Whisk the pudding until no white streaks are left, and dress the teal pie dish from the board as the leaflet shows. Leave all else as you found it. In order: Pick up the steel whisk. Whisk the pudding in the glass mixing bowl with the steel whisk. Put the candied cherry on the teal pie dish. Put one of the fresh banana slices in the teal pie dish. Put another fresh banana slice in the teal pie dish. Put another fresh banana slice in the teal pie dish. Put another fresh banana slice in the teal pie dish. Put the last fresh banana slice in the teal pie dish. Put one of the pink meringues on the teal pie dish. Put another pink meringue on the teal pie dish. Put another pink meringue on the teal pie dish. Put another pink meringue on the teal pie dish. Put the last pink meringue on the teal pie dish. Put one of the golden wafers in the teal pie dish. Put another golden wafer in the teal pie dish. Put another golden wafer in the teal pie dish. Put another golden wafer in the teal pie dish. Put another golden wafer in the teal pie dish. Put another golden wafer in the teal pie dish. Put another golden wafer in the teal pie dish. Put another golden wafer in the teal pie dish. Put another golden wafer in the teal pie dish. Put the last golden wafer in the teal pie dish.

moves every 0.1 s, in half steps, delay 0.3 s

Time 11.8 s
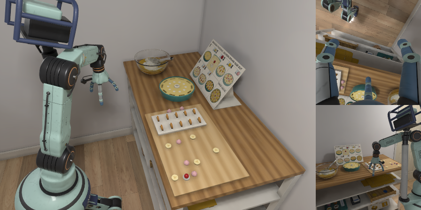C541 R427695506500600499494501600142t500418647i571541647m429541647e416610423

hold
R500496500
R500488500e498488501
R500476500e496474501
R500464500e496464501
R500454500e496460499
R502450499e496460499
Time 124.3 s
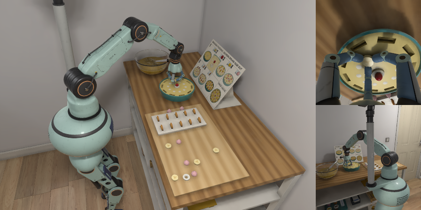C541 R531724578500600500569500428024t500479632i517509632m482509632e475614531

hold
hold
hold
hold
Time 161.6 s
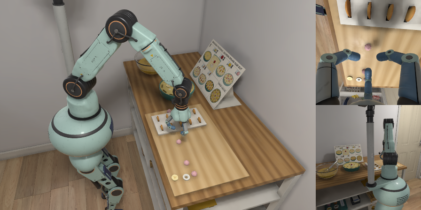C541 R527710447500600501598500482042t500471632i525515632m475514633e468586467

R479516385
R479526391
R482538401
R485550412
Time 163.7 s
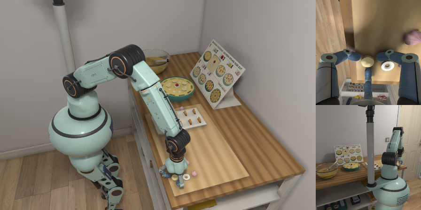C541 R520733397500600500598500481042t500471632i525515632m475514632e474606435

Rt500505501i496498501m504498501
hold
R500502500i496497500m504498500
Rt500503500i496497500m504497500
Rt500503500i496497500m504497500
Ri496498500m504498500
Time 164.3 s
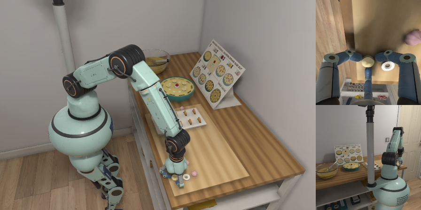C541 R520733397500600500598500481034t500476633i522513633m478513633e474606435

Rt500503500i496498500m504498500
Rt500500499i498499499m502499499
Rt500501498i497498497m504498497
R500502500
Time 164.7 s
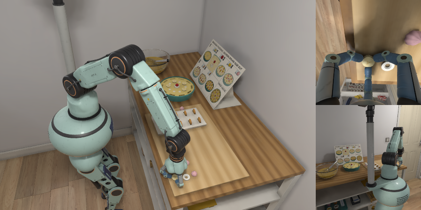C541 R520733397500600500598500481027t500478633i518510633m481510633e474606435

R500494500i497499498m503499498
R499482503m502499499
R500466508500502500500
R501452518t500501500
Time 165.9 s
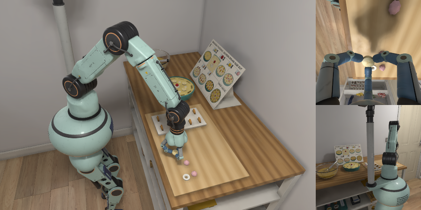C541 R521715421500600499597500477026t500478632i518510632m482510632e469591451

R509496617503504501500
R509496617502504499500
R509496617502504499500
R509496617502504499500
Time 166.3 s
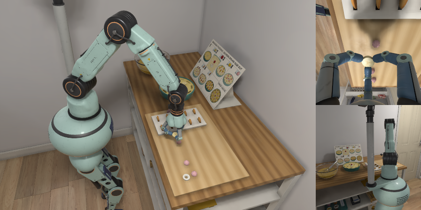C541 R523713447500600499597500474026t500478632i518510632m482509632e468586464

R509496619502504499500
R509496617503504501500
R509496617503504501500
R509498617502504499500
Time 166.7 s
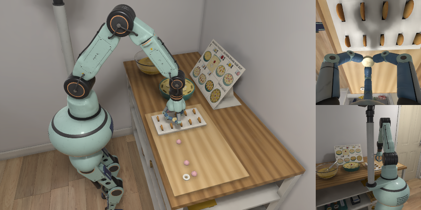C541 R524712473500600499596499471026t500478632i518510632m482509632e467584476

R509498617502504499500
R509498617502504499500
R509498617502504499500
R508500615503504501500
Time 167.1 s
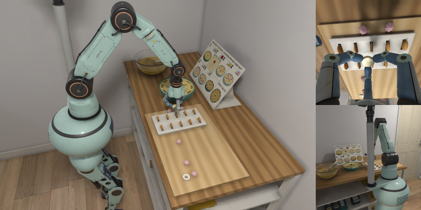C541 R525711498500600499595500468026t500478632i518510632m482509632e467584488

R508504615503504501500i498498500
R510508614502504499500
R508516608
R507524598502502499500i498499499m501499499
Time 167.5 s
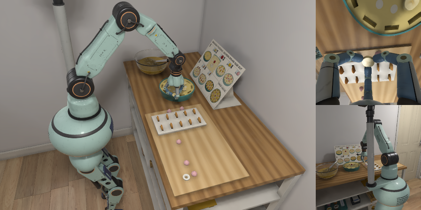C541 R527711524500600499594500465026t500478632i518510632m482509632e468588500

R505524570502504499500
R503518543
R502510520
hold
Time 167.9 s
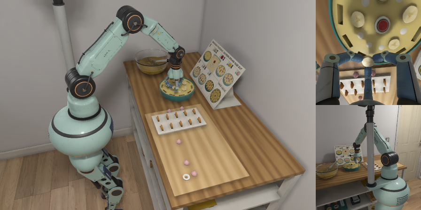C541 R528715547500600499593500463025t500478632i518509632m482509632e471595512

hold
hold
R499510498
R501522497
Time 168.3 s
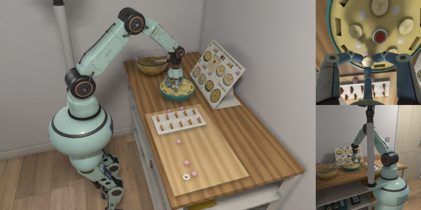C541 R529717551500600500592500462026t500478632i518509632m482509632e472598516

R501530497
R501530497t500502499
R499522498
R498514501m501499500
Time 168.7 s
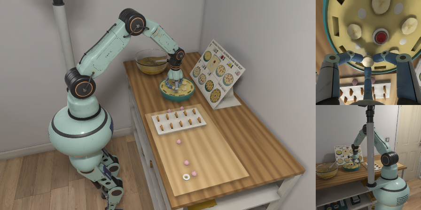C541 R529720550500600500592500462026t500478632i518509632m482509632e473599516

hold
R500502500t500501499i498499498
Rm502499499
hold
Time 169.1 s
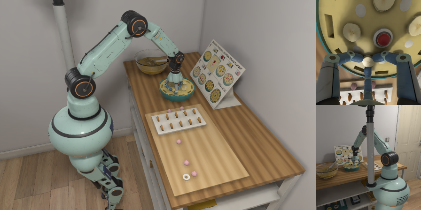C541 R529725550500600500592500462025t500478632i518509632m482509632e475602517

Ri499499499
Ri499500500m501500500
Rt500499500i501501500m499501500
Rt500497500i503502500m497502500
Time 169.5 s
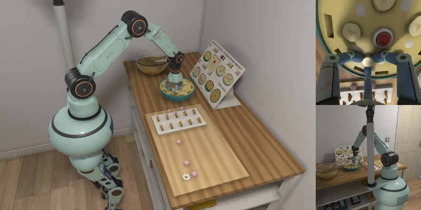C541 R529725550500600500592500462025t500478632i517509631m482509632e475602517

Rt500494501i505502500m495503500
Rt500494500i506504500m494504500
Rt500496501i505504501
hold
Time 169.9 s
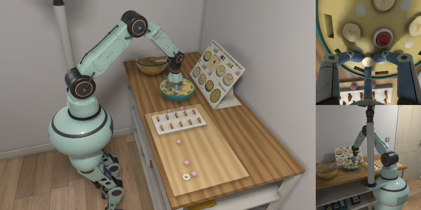C541 R529725550500600500592500462030t500476632i519510632m480510632e475602517

R500498500m499501500
R500490500m500501500
R500480500
R500460500
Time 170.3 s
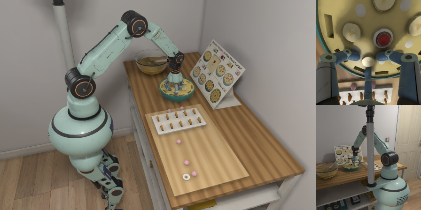C541 R529725550500600500592500462042t500471633i525514632m475514632e475602517

R500444500
R500448500
R500460500
R500478500
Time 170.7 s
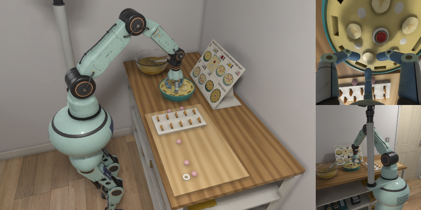C541 R529718550500600500592500462042t500471633i525514633m475514632e473599516

hold
hold
hold
Rt500498502i502501502m498501502
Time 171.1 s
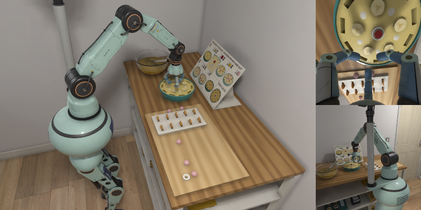C541 R529711550500600500592500462042t500471633i525514633m475514632e470595514

Rt500487510i512507510m488507510
Rt500473514i528516515m472516515
Rt500455511i537522512m463521512
Ri532519504m468519504
Rt500477499i520512499m480512499
Rt500490498i509505498
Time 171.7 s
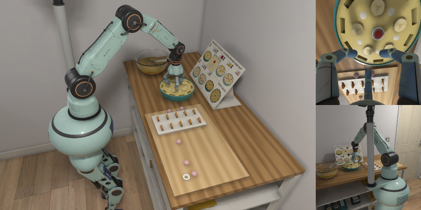C541 R529711550500600500592500462070t500458643i537521643m463521643e470595514

hold
hold
R503498491500490500500t500513500i490494500m510494500
R506496477500478500500
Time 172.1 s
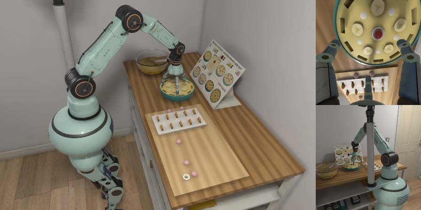C541 R529711550500600500592500462142t500420647i570541647m430541647e470595514

R512492459500462500500t500511499i491495499m509495499
R518490444500446500500t500506499i492495499m508495499
R520494435500436500500t500505500i491495500m509495500
R520500429498430501500t500505500i490494500m510494500
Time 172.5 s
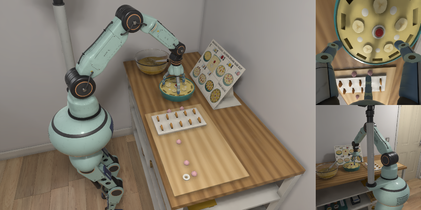C541 R529710548500600500595500469128t500429647i563536647m437536647e470594513

R522510428498428501500t500506500i490494500m511494500
R522524428500430500500t500507500i490494500m510494500
R519538433500434500500t500508500i490494500m510494500
R518546442497440499500t500508500i490494500m510494500
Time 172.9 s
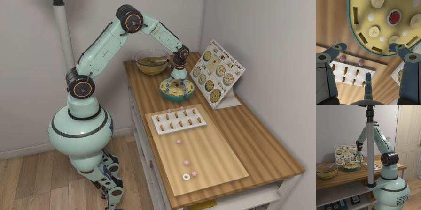C541 R534709534500600500599500516107t500436647i552530647m448530647e471593506

R514542456497456499500t500508500i490494500m510494500
R509528474500474500500t500508500i489494500m510494500
R503516489500486500500t500510500i489494500m511494500
Rt500512500i489494500m511494500
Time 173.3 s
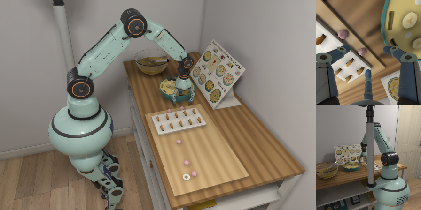C541 R538717520500600500579500562082t500446647i540523647m460523647e477596500

R500500500t500512500i495497500m505497500
Rt500512500i496498500m504498500
Rt500509500i499499500m501500500
Rt500505499i490494497m510494497
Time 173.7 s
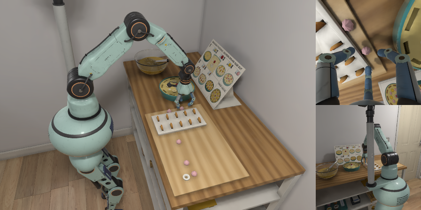C541 R539721516500600500570500571055t500458647i528516647m472516647e479598499

Rt500505500i499499500m501499500
R497504499t500506498i493496497m507496497
R496514499t500502500i503502501m497502501
R494526500i503502501
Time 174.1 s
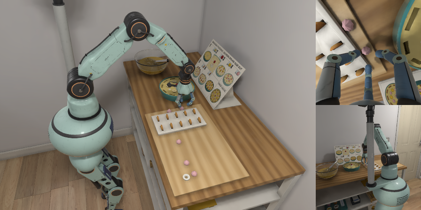C541 R539721516500600500570500571040t500470646i523513646m477513646e479598499

R491534499
R494532500
R497524499499502498500
R500514500
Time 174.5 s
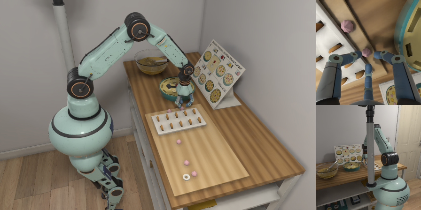C541 R538724516500600500570500571035t500474646i521512646m479512646e480599499

R500504500500500500500
hold
hold
Rt500509500i491495500m508495500
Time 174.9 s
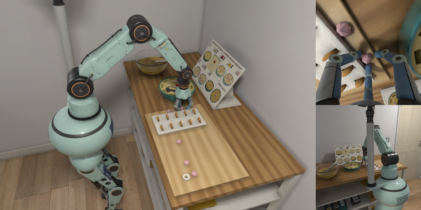C541 R538729516500600500571500570037t500473646i523513646m477513646e482601500

Rt500511500i490494500m510494500
Rt500511500i490494500m510494500
Rt500501500i497498499m503498499
Rt500502498i494497496m505497497
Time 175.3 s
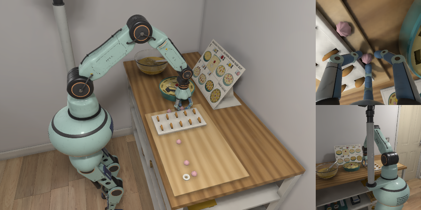C541 R538729516500600500571500571030t500477646i520511647m480512647e482601500

hold
Rm504498498
hold
hold
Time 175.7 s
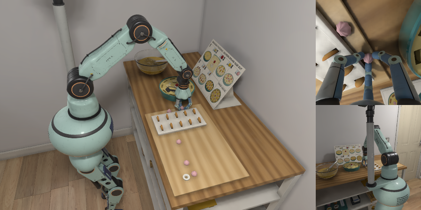C541 R538729516500600500571500571022t500481646i517509647m484510646e482601500

R500492500
R500482500
R500466506500498500500t500502499i497498498m503498498
R501450516500496500500
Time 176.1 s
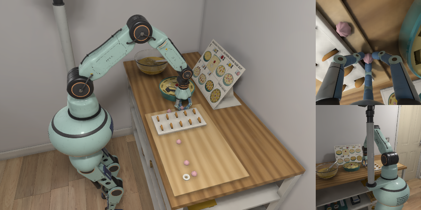C541 R538729516500600500571500571022t500481646i516509646m483510646e482601500

R504436539500492500500i497498499
R505432563500488500500
R504442587500484500500
R504458601501480502500
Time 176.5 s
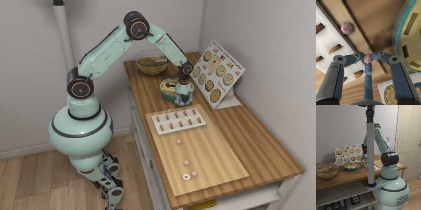C541 R538720518500600500569500572022t500481646i516509646m483509646e479598500

R505474610501480502500t500503499i496498498m504498499
R506486615500480500500
R505498618500478500500
R504506616500478500500
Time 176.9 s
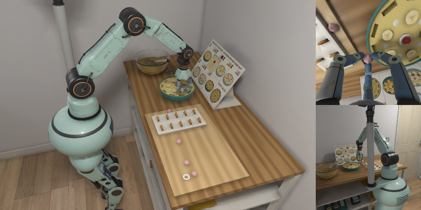C541 R539709538500600500559500581022t500481646i516509646m483509646e474595506

R503518610502482499500
R502526596502484499500
R503524570502488499500
R503518543502492499500
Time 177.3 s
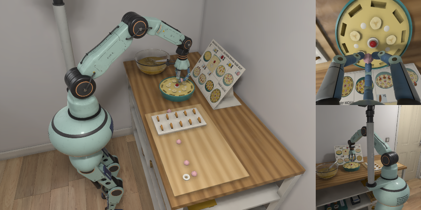C541 R539709564500600499546501589022t500481646i516509646m483510646e475604519

R500510519
hold
R500500500
hold
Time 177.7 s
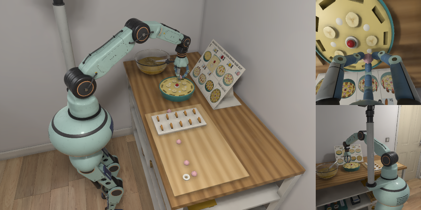C541 R539713577500600499538501592022t500481646i516509646m483510646e477615528

R502502499
R500510500
R500520500
R500528500
R499532498
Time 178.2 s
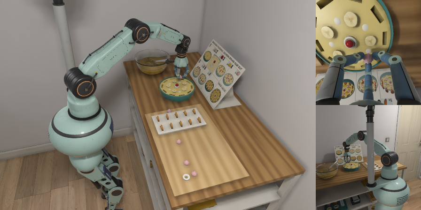C541 R540713577500600500538500592022t500481646i516509646m483510646e477615529

R499524498
R500514500
hold
hold
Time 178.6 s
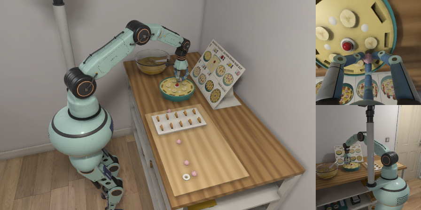C541 R539719577500600500538500592022t500481646i516509646m483510646e478618529

Ri497499499m504497498
hold
Ri498499499m503498498
Rt500501500i499499500m501499500
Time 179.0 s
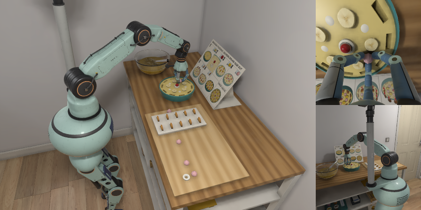C541 R539721577500600500538500592022t500481646i516509646m483510646e478619530

Rt500499500i501500500m499501500
Rt500497500i503501500m497502500
Rt500496500i504502500m497502500
Ri503502500m497502500
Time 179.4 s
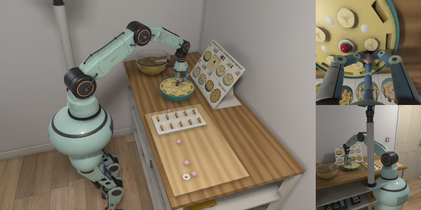C541 R539721577500600500538500592023t500480646i517509646m483510646e478619530

Rt500498500i503502500
Rt500498500i502502500m498501500
hold
R500494500
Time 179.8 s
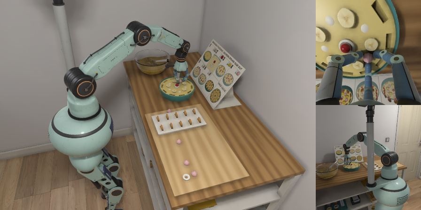C541 R539721577500600500538500592031t500476646i520511646m479512646e478619530

R499484498
R496470493
R493460483500502500500
R488456462500506500500
R482462436500508500500
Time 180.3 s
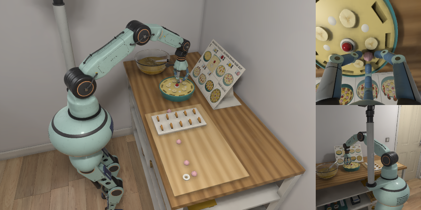C541 R539718577500600500538500592034t500475646i522512646m478513646e478618529

R475472413500510500500
R472482402498514501500
R468492397498516501500
R468502395500514500500
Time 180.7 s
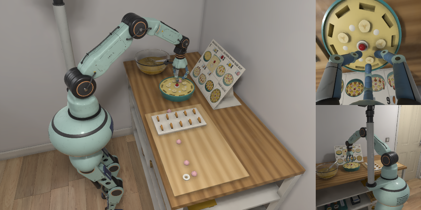C541 R536710566501600501543499590035t500475646i522512646m478513646e474607523

R469508394501514502500
R469512394499514503500
R470520396498514501500
R471528400498514501500
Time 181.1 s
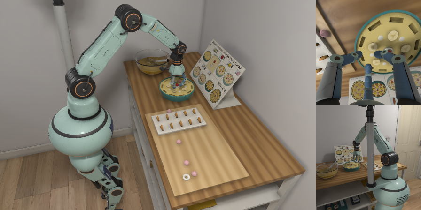C541 R530709543501600501552499585035t500475646i522512646m478513646e470593511

R474536410498514501500
R476542424498512501500
R483536445498508501500
R490526468498506501500
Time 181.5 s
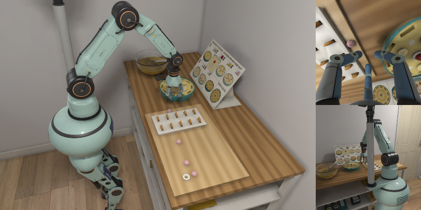C541 R523714521500600501561499579035t500475646i522512646m478513646e468587501

R495514485
hold
hold
hold
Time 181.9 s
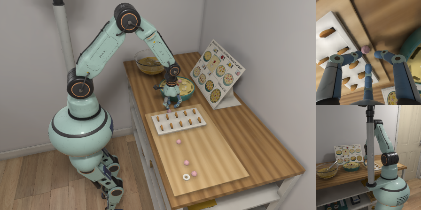C541 R520721510500600500566500575035t500475646i522512646m478513646e470588496

R496510501
R492522502
R491532505
R493534504
R494526502
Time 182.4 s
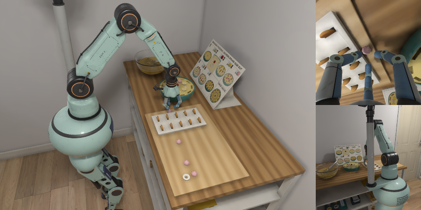C541 R520722510500600500566500575035t500475646i522512646m478513646e470589496

R498516501
R500508500
hold
Rt500500501
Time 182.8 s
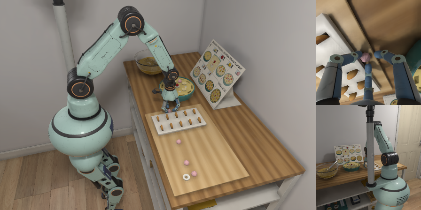C541 R518728511500600500566500575035t500475646i522512646m478513646e474592498

hold
Rt500505501i495498501m504498501
Rt500512500i490495500m510495500
Ri490494500m510494500
Rt500504498i496498498m504497498
Rt500503497i498499497m504496496
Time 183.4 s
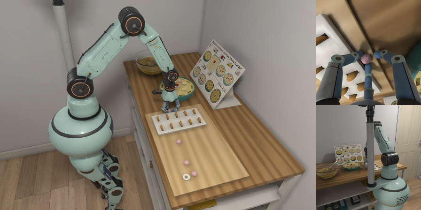C541 R518729511500600499566501575031t500477647i520512647m480512647e474592498

hold
Ri500500499
Rm504495498
hold
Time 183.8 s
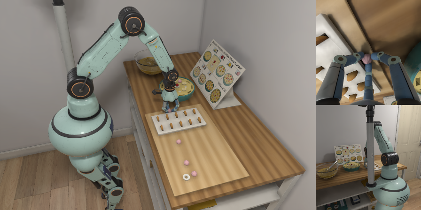C541 R518729511500600499566500575022t500480647i513508645m483511646e474592498

hold
hold
hold
hold
